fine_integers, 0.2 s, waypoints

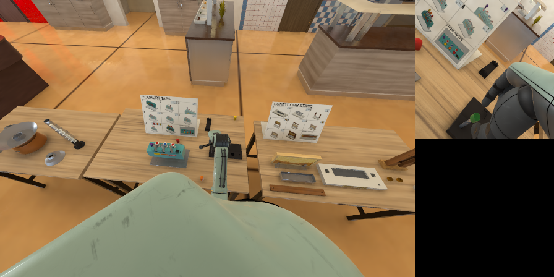R 392 431 124, 0 0 -100, 51 86 0, 21, tips 20 29 148, 20 84 150, 8 53 89, -13 48 80. Base. Head 53 55. Camera 73 58 902, 34 46 -82, 80 -60 0
39195,43133,12443,-8284,-30276,-34,2063,1958,2853,14825,2029,8373,14997,803,5280,8939,-1345,4837,7988,0,0,0,9265,9601

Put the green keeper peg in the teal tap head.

39207,43157,12391,-8307,-30284,-60,2077,1973,2865,14825,2029,8312,14963,797,5314,8919,-1346,4836,7999,-7,0,5,9237,9601
